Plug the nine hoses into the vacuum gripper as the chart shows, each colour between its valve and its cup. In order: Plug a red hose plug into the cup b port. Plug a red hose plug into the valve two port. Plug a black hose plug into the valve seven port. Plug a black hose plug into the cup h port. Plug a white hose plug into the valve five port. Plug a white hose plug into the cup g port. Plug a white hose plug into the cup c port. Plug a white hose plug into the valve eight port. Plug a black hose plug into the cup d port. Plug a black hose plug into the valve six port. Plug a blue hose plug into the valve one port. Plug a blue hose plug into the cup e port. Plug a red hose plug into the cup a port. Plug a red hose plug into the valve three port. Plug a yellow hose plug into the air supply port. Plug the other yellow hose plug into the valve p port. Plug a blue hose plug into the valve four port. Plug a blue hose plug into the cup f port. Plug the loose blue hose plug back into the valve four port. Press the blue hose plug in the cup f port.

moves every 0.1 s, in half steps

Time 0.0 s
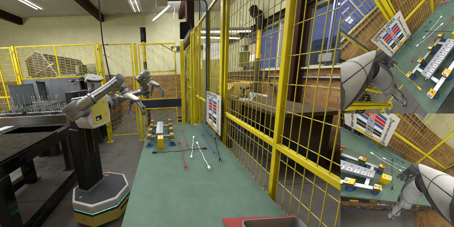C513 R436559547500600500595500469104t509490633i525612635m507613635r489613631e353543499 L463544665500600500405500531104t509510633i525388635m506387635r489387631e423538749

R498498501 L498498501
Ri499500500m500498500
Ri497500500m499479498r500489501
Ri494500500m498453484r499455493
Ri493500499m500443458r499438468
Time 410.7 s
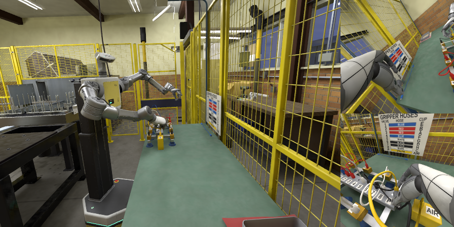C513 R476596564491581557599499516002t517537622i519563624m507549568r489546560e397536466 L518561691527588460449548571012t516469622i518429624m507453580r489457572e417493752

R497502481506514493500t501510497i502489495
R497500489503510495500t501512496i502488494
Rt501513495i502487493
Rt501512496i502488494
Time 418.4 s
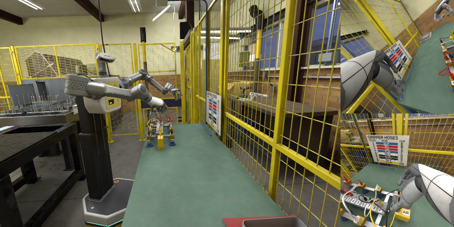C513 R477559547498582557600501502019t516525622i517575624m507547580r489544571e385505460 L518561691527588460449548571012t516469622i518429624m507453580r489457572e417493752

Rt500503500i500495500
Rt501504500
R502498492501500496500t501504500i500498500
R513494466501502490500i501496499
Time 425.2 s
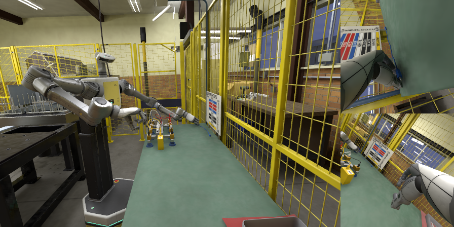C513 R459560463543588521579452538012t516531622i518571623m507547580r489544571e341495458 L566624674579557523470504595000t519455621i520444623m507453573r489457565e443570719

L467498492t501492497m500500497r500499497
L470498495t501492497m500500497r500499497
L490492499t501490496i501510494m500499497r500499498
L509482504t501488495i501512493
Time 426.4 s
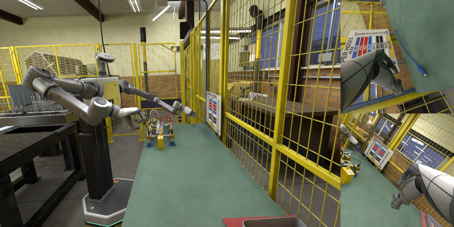C513 R459560463543588521579452538012t516531622i518571623m507547580r489544571e341496458 L560606672579557523470504595011t517469622i518430624m506453576r489457571e442557730

Lm500500502
Lm500500502
Lm500500502
Lm500500502
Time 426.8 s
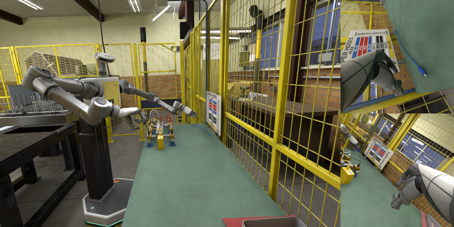C513 R459560463543588521579452538012t516531622i518571623m507547580r489544571e341495458 L560606672579557523470504595012t516470622i518429624m507453578r489457571e442557730

hold
hold
hold
hold
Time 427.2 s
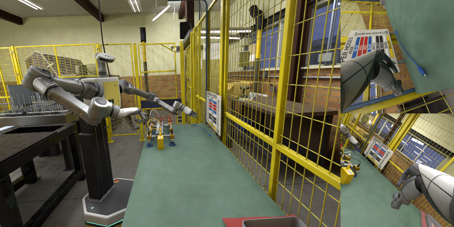C513 R459560463543588521579452538012t516531622i518571623m507547580r489544571e341495458 L560606672579557523470504595012t516470622i518429624m507453580r489457571e442557730

hold
L500494502
L500470502
L500442502
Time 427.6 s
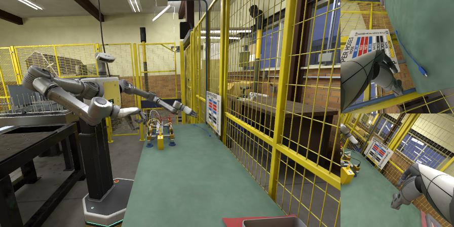C513 R459560463543588521579452538012t516531622i518571623m507547580r489544571e341495458 L560604672579557522470504595012t516470622i518429624m507453580r489457571e443555731

L499418504
L498408501
L498400501
L498400501
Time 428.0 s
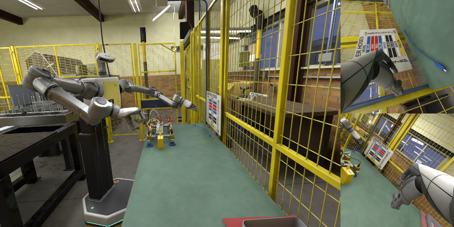C513 R459560463543588521579452538012t516531622i518571623m507547580r489544571e341495458 L560586672579557523470504595012t516470622i518429624m507453580r489457571e445540736

L500400502
L500402502
L500410502
L497422503
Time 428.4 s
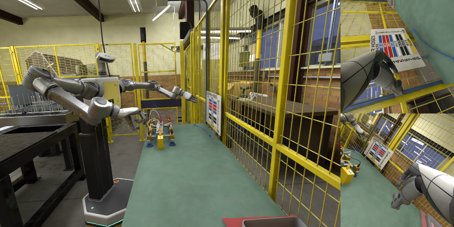C513 R459560463543588521579452538012t516531622i518571623m507547580r489544571e341495458 L560566672579557523470504595012t516470622i518429624m507453580r489457571e446523738

L498452501
L498480501
hold
hold
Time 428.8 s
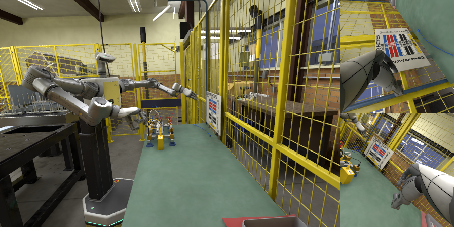C513 R459560463543588521579452538012t516531622i518571623m507547580r489544571e341495458 L560560672579557523470504595012t516470622i518429624m507453580r489457571e446518738

hold
hold
B501497500
B503488500
B507475501
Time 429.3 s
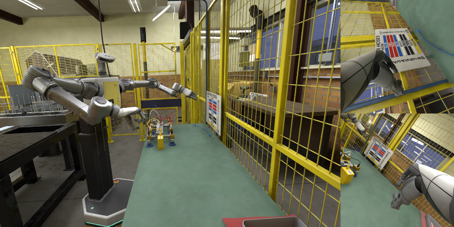C513 R459560462543588521579452538012t516531622i518571623m507547580r489544571e341495456 L560560672579557522470504595012t516470622i518429624m507453580r489457571e446518736

B510462501
L497494487502500500500 B513452502
L497496489 B516444502
B517439502
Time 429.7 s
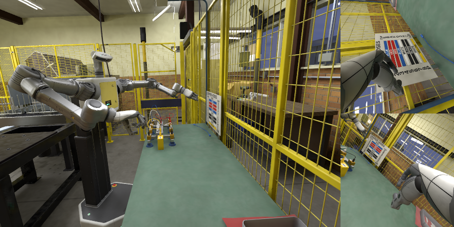C513 R460560445543588521579452538012t516531622i518571623m507547580r489544571e342496436 L560560655578558523470503595012t516470622i518429624m507453580r489457571e446518717

B517438502
B517440503
B515445503
B513452502
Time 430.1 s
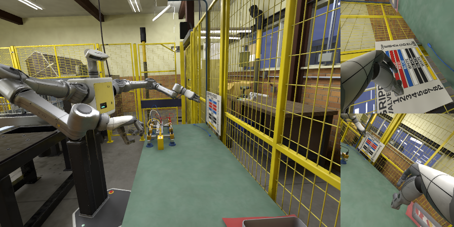C513 R462560416543588522579452539012t516531622i518571623m507547580r489544571e344495410 L560560627578558524469503595012t516470622i518429624m507453580r489457571e445518692

B510463501
B507475501
B503488500
hold
